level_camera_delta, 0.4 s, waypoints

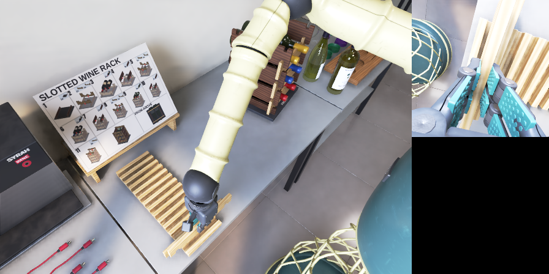R -12 798 320, 0 100 0, -70 0 72, 11. Base. Camera 1708, 0 77 63, 100 0 0

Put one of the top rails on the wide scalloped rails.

R527400604500500499489 B500500500
